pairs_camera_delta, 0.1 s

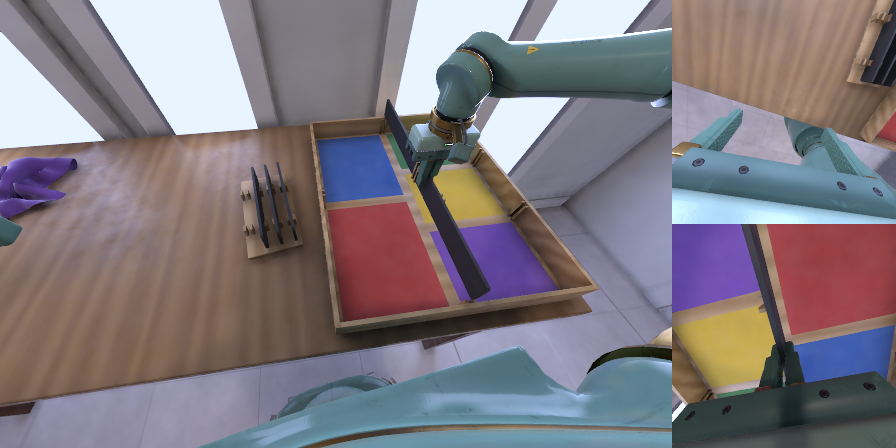R 194 -98 496, 0 57 82, -99 11 -8, 6. L -365 18 197, 0 57 82, 97 -20 14, 110. Base. Head -14 55. Camera 448, 0 -57 -82

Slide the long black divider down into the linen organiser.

R: position x=+1 y=+4 z=+4 grip=-6 | L: position x=+0 y=+0 z=+0 | base forward=+0 left=+0 turn_left=+0.0
